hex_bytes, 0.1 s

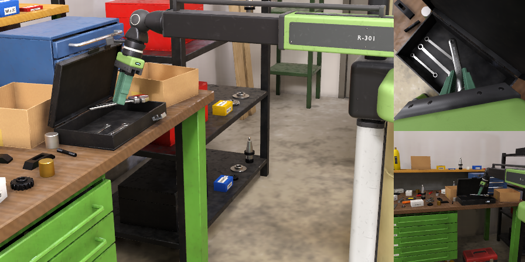R -259 519 1877, -31 94 -16, -51 -2 86, 21. Camera 606, -1 32 95, 100 3 0

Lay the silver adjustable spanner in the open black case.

7C78387EC7F9803811FFE
